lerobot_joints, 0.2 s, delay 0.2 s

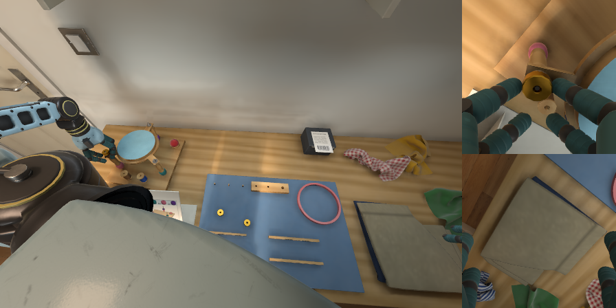R joints 86 94 -88 113 89 -88 -41, 378 -439 282, 0 0 -100, 50 87 0, 112, tips 19 -66 131, 19 66 131, -19 66 131, -19 -66 131. L joints 79 112 -112 87 100 -62 122, 199 628 142, -4 -8 -100, 88 -47 0, 25, tips 19 18 131, 19 -23 131, -19 -15 131, -19 15 131. Torso joints 806. Base. Head 29 57. Camera 113 34 713, 47 26 -84, 48 -88 0
{"right_j1.pos": 86.0, "right_j2.pos": 94.1, "right_j3.pos": -88.2, "right_j4.pos": 112.8, "right_j5.pos": 89.5, "right_j6.pos": -87.5, "right_j7.pos": -41.4, "right_grip.pos": 100, "right_thumb_x.pos": 18.6, "right_thumb_y.pos": -65.9, "right_thumb_z.pos": 131.1, "right_index_x.pos": 18.6, "right_index_y.pos": 65.7, "right_index_z.pos": 131.2, "right_middle_x.pos": -18.6, "right_middle_y.pos": 65.7, "right_middle_z.pos": 131.2, "right_ring_x.pos": -18.6, "right_ring_y.pos": -65.7, "right_ring_z.pos": 131.2, "left_j1.pos": 78.5, "left_j2.pos": 112.2, "left_j3.pos": -111.7, "left_j4.pos": 87.3, "left_j5.pos": 100.1, "left_j6.pos": -62.3, "left_j7.pos": 122.4, "left_grip.pos": 22, "left_thumb_x.pos": 18.6, "left_thumb_y.pos": 18.2, "left_thumb_z.pos": 131.4, "left_index_x.pos": 18.6, "left_index_y.pos": -22.5, "left_index_z.pos": 131.0, "left_middle_x.pos": -18.6, "left_middle_y.pos": -14.8, "left_middle_z.pos": 130.9, "left_ring_x.pos": -18.6, "left_ring_y.pos": 14.8, "left_ring_z.pos": 130.9, "t1.pos": 806.3, "forward.pos": 0.0, "left.pos": 0.0, "turn_left.pos": 0.0, "pan.pos": 28.6, "tilt.pos": 57.3}

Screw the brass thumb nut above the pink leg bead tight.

{"right_j1.pos": 86.0, "right_j2.pos": 94.0, "right_j3.pos": -88.2, "right_j4.pos": 112.8, "right_j5.pos": 89.5, "right_j6.pos": -87.5, "right_j7.pos": -41.4, "right_grip.pos": 100, "right_thumb_x.pos": 18.6, "right_thumb_y.pos": -65.8, "right_thumb_z.pos": 131.2, "right_index_x.pos": 18.6, "right_index_y.pos": 65.7, "right_index_z.pos": 131.2, "right_middle_x.pos": -18.6, "right_middle_y.pos": 65.7, "right_middle_z.pos": 131.2, "right_ring_x.pos": -18.6, "right_ring_y.pos": -65.7, "right_ring_z.pos": 131.2, "left_j1.pos": 77.7, "left_j2.pos": 112.2, "left_j3.pos": -111.1, "left_j4.pos": 87.5, "left_j5.pos": 98.1, "left_j6.pos": -62.9, "left_j7.pos": 99.9, "left_grip.pos": 23, "left_thumb_x.pos": 18.6, "left_thumb_y.pos": 20.0, "left_thumb_z.pos": 131.2, "left_index_x.pos": 18.6, "left_index_y.pos": -22.5, "left_index_z.pos": 131.0, "left_middle_x.pos": -18.6, "left_middle_y.pos": -8.6, "left_middle_z.pos": 130.9, "left_ring_x.pos": -18.6, "left_ring_y.pos": 8.5, "left_ring_z.pos": 130.8, "t1.pos": 806.3, "forward.pos": 0.0, "left.pos": 0.0, "turn_left.pos": 0.0, "pan.pos": 28.6, "tilt.pos": 57.2}
